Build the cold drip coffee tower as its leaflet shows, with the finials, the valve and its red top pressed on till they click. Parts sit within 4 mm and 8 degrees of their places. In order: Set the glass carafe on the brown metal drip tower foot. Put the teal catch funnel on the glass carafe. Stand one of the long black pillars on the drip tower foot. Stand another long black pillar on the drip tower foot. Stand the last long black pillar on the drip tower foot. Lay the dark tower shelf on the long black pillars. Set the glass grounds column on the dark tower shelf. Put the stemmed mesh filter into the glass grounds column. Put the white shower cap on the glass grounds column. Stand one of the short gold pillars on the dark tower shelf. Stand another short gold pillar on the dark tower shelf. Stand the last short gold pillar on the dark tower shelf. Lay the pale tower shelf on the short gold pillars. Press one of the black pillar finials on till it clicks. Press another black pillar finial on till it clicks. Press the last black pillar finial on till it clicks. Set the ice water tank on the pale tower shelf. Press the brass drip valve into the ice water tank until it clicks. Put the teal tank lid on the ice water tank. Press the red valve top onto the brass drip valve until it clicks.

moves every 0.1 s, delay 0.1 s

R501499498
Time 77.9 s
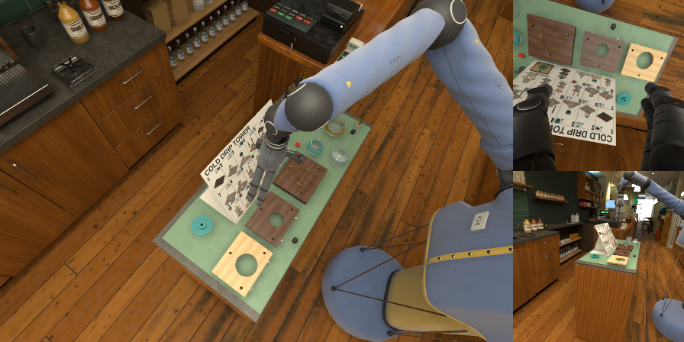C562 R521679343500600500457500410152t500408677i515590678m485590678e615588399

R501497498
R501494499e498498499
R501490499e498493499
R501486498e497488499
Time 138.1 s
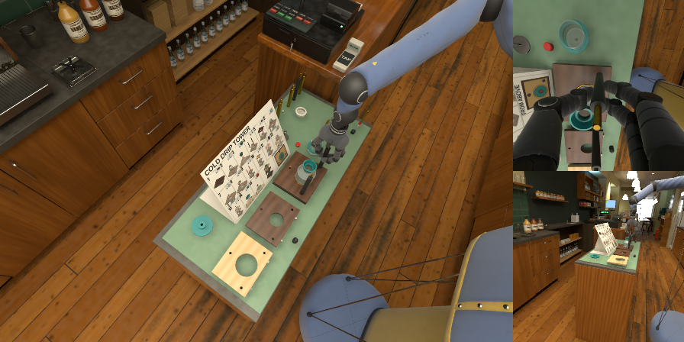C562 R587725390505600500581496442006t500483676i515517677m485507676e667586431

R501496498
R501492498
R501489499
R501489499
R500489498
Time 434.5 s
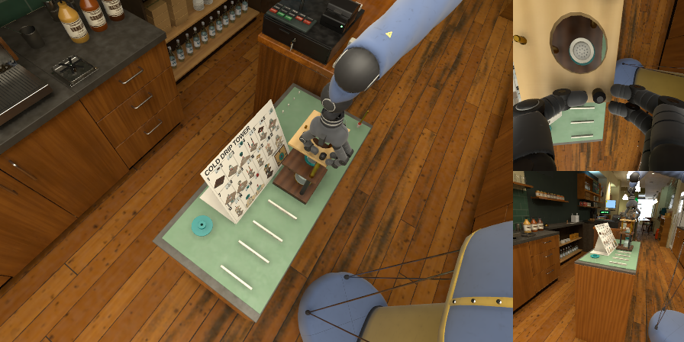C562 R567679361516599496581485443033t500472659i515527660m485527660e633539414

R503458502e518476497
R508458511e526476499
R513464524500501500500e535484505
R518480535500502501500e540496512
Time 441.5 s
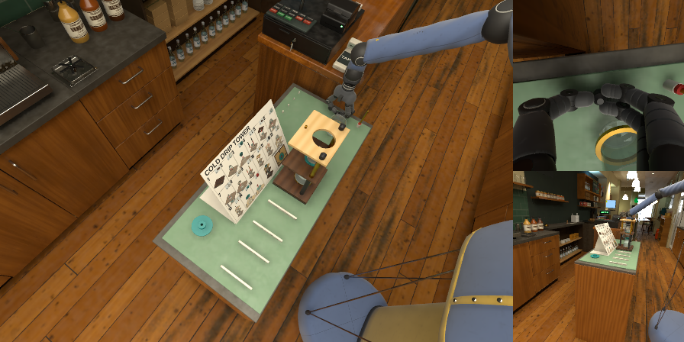C562 R625760475505600495571493430008t500482657i515513659m485512659e695604435

hold
Rm500493497
Rt500508496i500492496
hold
R500497499t500509496m500492497
R500491499m500492496
R500484498t500509495i500491496
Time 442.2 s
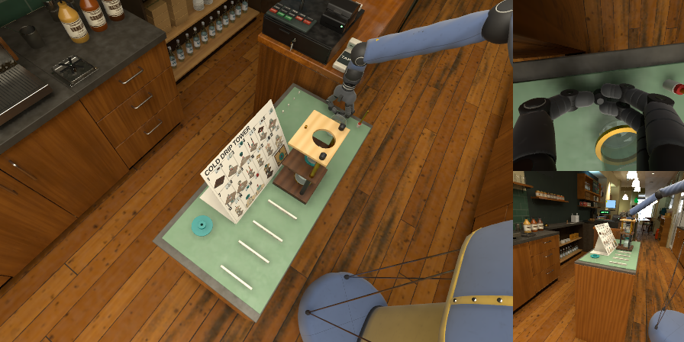C562 R625760475505600495571493430007t500483658i515513660m485512659e695604435

R501481498
R501483498t500510495
R500488499
Ri500490495m500491496
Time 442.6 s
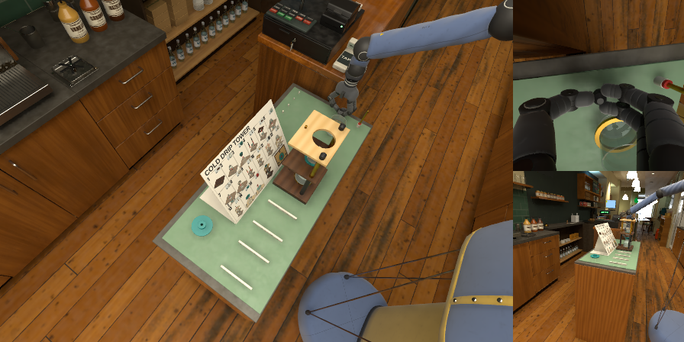C562 R626753475505600495571493429007t500483658i515513660m485512660e698601435

hold
Rt500511494m500491495
R501497498
R501488498
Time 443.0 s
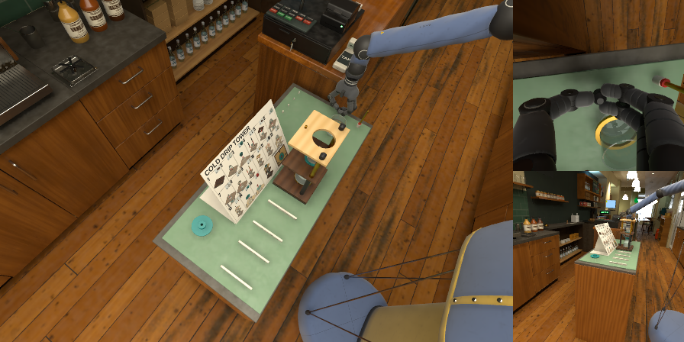C562 R625752475505600495571493430007t500483658i515513660m485512660e698601435

R500478498
R498466496
R496457493e506483501
R492453488
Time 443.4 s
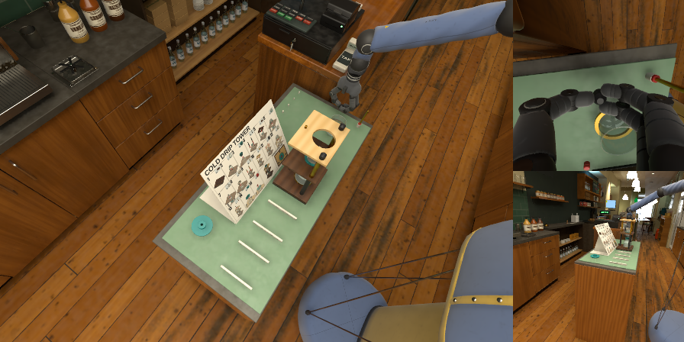C562 R625744475504600495571493429007t500483658i515513660m485512660e702597435

R488453483500499499500
R484457478
R480460474499498499500
R477465470e487487501
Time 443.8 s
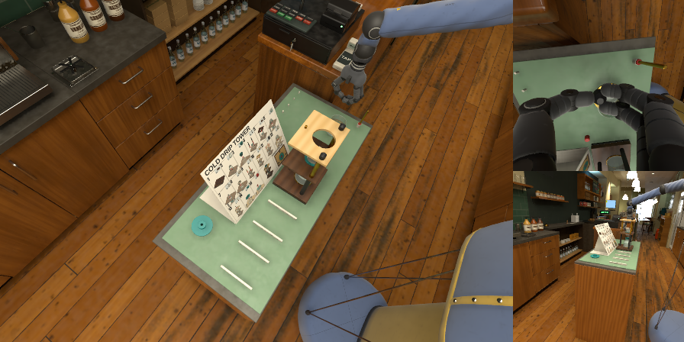C562 R620724468504600496571494430007t500483658i515513660m485512660e706589435

R475468467499498499500
R474470466
R474471465500498499500
R474471465500498499500
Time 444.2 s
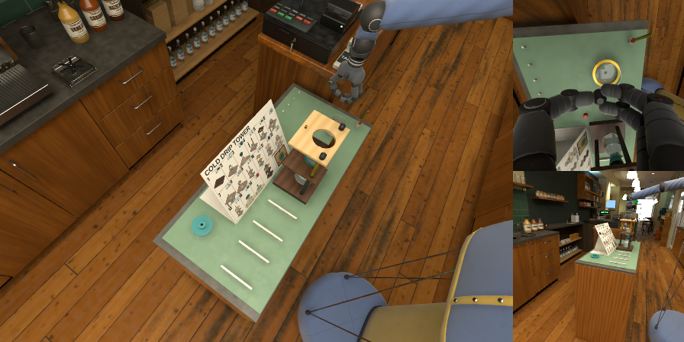C562 R609710455505600496573493432007t500483658i515513660m485512660e702584435

R474471465499498499500e477485500
R474471465499498500500e476476499
R474470465499498500500e475476498
R474471465499498499500e474480498
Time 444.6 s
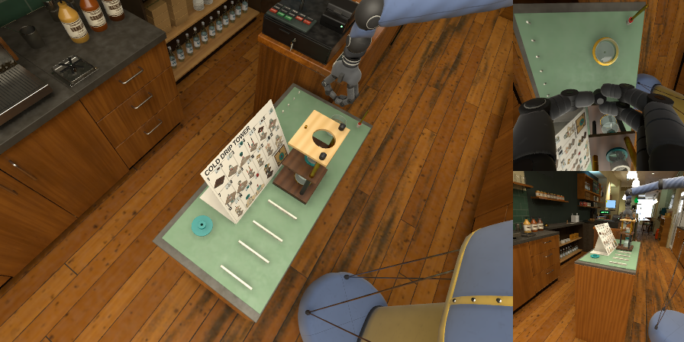C562 R597698440506600496575493435007t500483658i515513660m485512660e693576435

R475472466499498499500e472476496
R474470466e473474495
R475471465499498500500e474482495
R474471465499498500500e471476492
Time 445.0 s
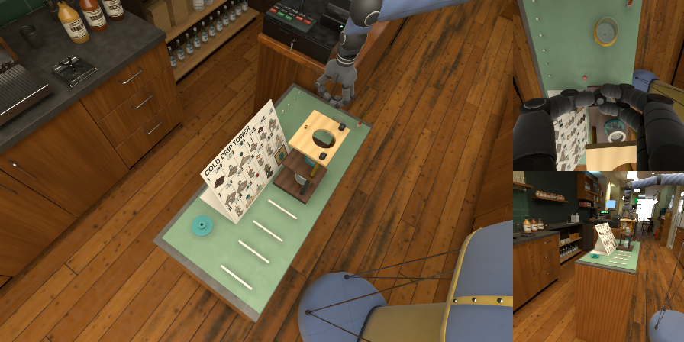C562 R585685426506600496577493437007t500483658i515513660m485512660e682565433

R475471466499498499500e468469489
R474470466500498499500e470476490
R474471465500498500500e473483491
R474472465499498500500e471476487
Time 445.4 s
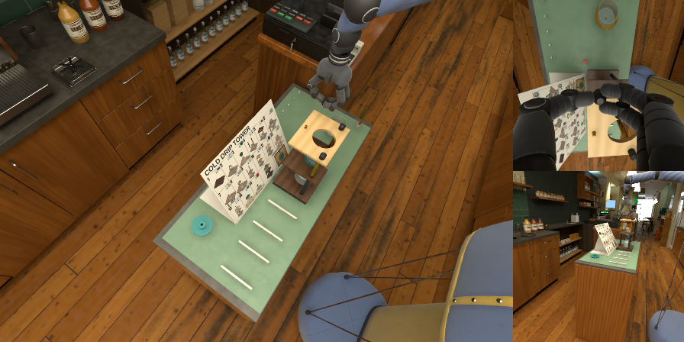C562 R573673412507600496579492439007t500483658i515513660m485512660e668553429

R475473465499498500500e471470484
R474480464500498500500e468479485
R473491464500498500500e467492488
R480511473499498500500e472507494
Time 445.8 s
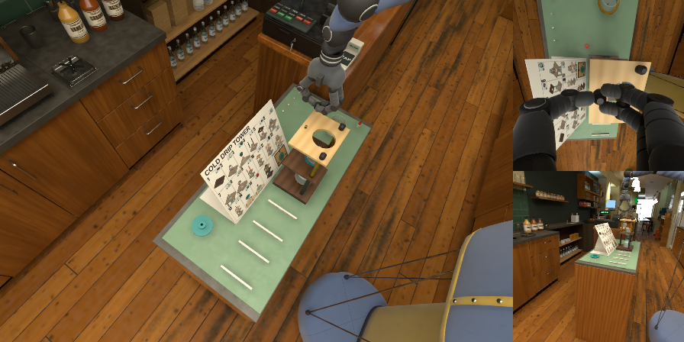C562 R560662397507600496581492442007t500483658i515513660m485512660e655542423

R489528485e482518501
R497529494e490519504
R501520498
R502508498
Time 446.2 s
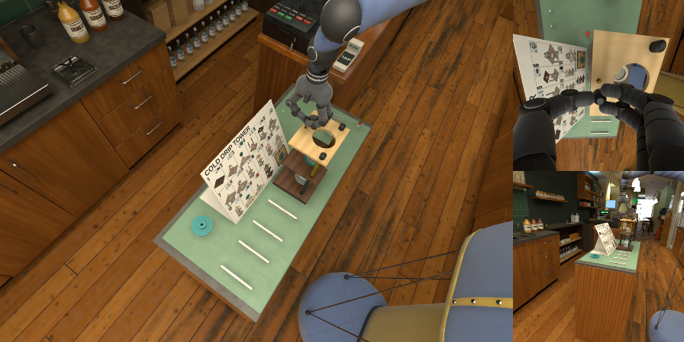C562 R554671389508600495582491443007t500483658i515513660m485512660e645546421

R501501497
hold
hold
hold
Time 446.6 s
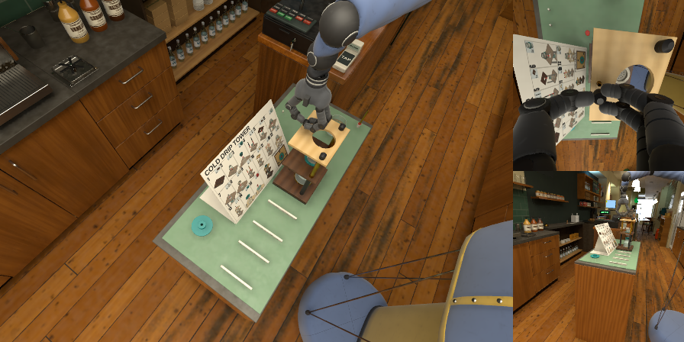C562 R554674389507600495582491443007t500483658i515513660m485512660e644547422

hold
R501499499
R501499499
hold
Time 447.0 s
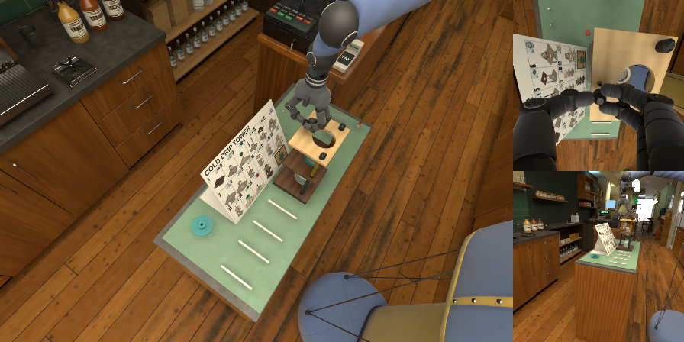C562 R554674389507600495582491443007t500483658i515513660m485512660e645547422

hold
R504500501
R506502504
R505504503t500510495i500490494
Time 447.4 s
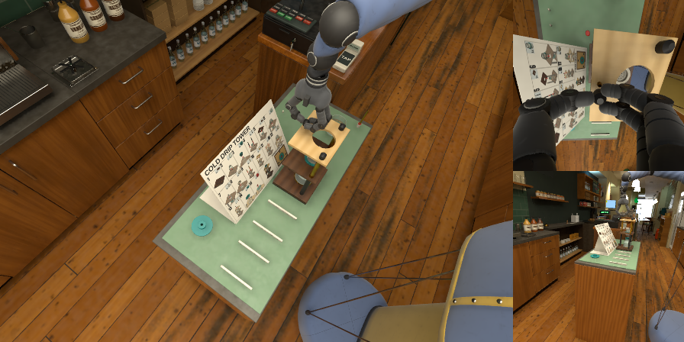C562 R555674390507600495582491443007t500483658i515513660m485512660e645548422

R503504501
R502502499
hold
R500498498
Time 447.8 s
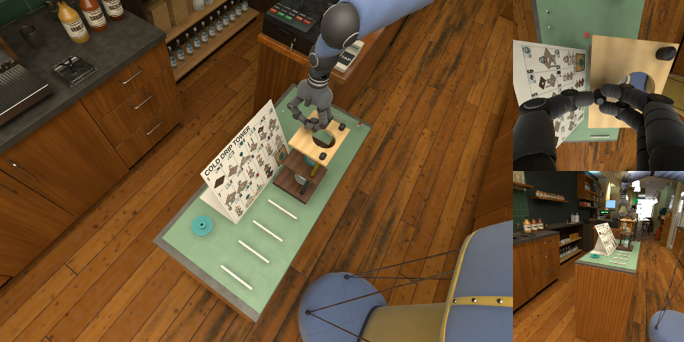C562 R556677391507600495582491443007t500483658i515512660m485512660e647549423

hold
hold
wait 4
R500498497
hold
